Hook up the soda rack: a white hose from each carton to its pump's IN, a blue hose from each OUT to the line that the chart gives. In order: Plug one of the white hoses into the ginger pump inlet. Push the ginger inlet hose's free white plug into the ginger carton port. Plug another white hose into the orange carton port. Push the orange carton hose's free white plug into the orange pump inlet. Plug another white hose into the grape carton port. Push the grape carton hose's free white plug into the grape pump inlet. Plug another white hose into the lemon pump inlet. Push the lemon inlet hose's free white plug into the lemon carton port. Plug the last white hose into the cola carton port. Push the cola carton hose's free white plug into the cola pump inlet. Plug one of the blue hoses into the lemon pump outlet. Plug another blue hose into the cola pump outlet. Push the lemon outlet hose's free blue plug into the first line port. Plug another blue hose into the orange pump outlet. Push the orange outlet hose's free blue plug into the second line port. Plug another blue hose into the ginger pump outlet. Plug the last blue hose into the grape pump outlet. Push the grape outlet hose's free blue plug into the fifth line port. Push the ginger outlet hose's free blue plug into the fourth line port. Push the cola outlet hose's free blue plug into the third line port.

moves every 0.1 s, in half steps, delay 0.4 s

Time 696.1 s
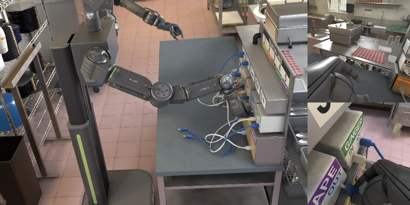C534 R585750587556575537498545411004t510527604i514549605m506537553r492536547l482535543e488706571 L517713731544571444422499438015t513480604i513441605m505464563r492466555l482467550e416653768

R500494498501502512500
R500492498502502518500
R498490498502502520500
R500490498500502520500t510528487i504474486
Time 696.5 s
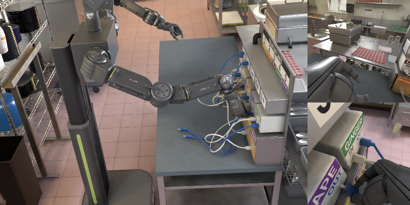C534 R585750587556575537498545411004t511527604i514549605m506537553r492536547l482535543e488706571 L517713731544571444422499438015t513480604i513441605m505464563r492466555l482467550e416653768

R500492498502502520500
R502492498502502518500
R498492498502502516500e525428582
R498494498499502512500e518440571
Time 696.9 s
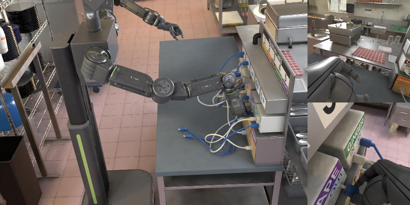C534 R585750587550578537493546411004t510527604i514549605m506537553r492536547l482535543e490702575 L517713731544571444422499438015t513480604i513441605m505464563r492466555l482467550e416653768

hold
hold
hold
hold
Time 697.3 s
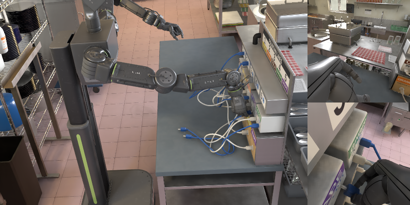C534 R585749587541583537487546412003t509527604i514549605m506537553r492536547l482535543e495692587 L517713731544571444422499438015t513480604i513441605m505464563r492466555l482467550e417652768

Rt512528487
hold
R498496498500502498500
R498494498500502496500
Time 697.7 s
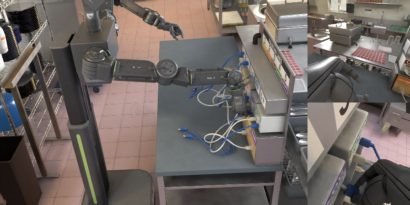C534 R585749587539584537486545412004t510527604i514549605m506537553r492536547l482535543e495690590 L517713731544571444422499438015t513480604i513441605m505464563r492466555l482467550e416653768

R496492498499504494500
R496492498499504492500
R496492498499504492500
R496494496499502492500
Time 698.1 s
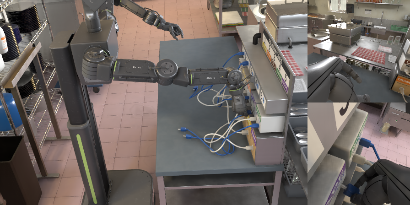C534 R585749587540584536486545412004t510527604i514549605m506537553r492536547l482535543e495690590 L517713731544571444422499438015t513480604i513441605m505464563r492466555l482467550e416653768

R498492498501502492500
R498492498501504492500
R496492496499504492500
R496494498499504492500
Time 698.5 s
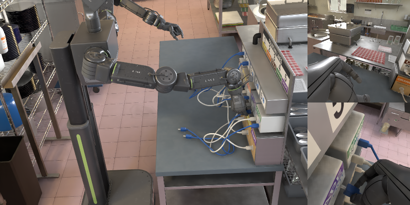C534 R584748587543583535485545412004t511527604i514549605m506537553r492536547l482535543e494695582 L517713731544571444422499438015t513480604i513441605m505464563r492466555l482467550e416653768

R498494498499504492500
R498494498499504492500
R498494496499504492500
R498496496499504492500
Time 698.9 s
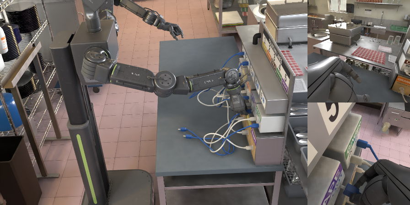C534 R584747588547581534486545412004t512527604i514549605m506537553r492536547l482535543e493697578 L517713731544571444422499438015t513480604i513441605m505464563r492466555l482467550e416653768

R498498496499504492500
R498498496499504492500
R498498496499504492500
R498500496499504492500
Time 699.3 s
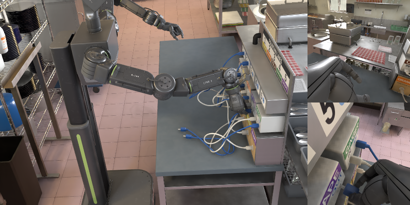C534 R584746588551580532486545412004t514527604i514549605m506537553r492536547l482535543e492699576 L517713731544571444422499438015t513480604i513441605m505464563r492466555l482467550e416653768

hold
R498498496499504494500
R498496498499502494500t506528488i505474487
hold
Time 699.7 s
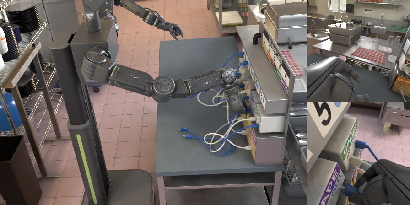C534 R584746588554578531486545412004t514527604i514549605m506537553r492536547l482535543e491701574 L517713731544571444422499438015t513480604i513441605m505464563r492466555l482467550e416653768

hold
hold
hold
R498500496500504496500e500494500
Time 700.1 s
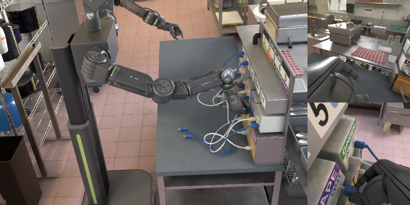C534 R584746588557576530486545412004t514527604i513549605m506537553r492536547l482535543e490702573 L517713731544571444422499438015t513480604i513441605m505464563r492466555l482467550e416653768

R498502496499506492500
R498502496499506488500
R498502496499506486500
R498502496499506486500
R498500496499508486500t505528487
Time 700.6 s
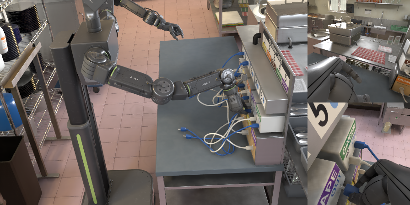C534 R584746588558576530486545412004t514527604i513550605m506537553r492536547l482535543e490702572 L517713731544571444422499438015t513480604i513441605m505464563r492466555l482467550e416653768

R500500496499508486500
R500500496497508486500
R500502498497508486500
R500502498497508486500
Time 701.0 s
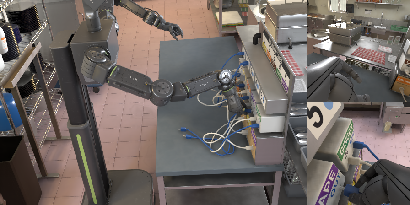C534 R584747588563572527486545412004t513527605i513549605m506537553r492536547l482535543e489704571 L517713731544571444422499438015t513480604i513441605m505464563r492466555l482467550e416653768

R500500498499508486500
R500500498499506486500
hold
Rt507527488i506473486
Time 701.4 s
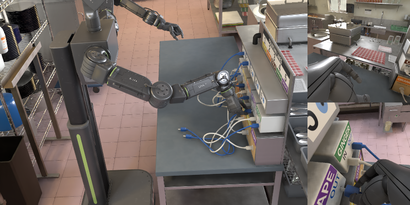C534 R584747588569568524486545412004t512527604i513550605m506537553r492536547l482535543e487705570 L517713731544571444422499438015t513480604i513441605m505464563r492466555l482467550e417653768

hold
hold
hold
R504498498
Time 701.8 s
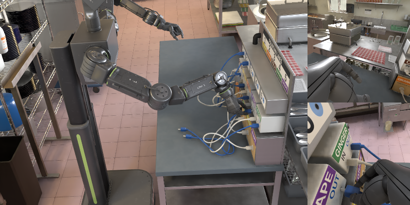C534 R584747588574564521486545412004t512527604i513550605m506537553r492536547l482535543e486707569 L517713731544571444422499438015t513480604i513441605m505464563r492466555l482467550e417653768

R506496497
R510496497
R512496497
hold
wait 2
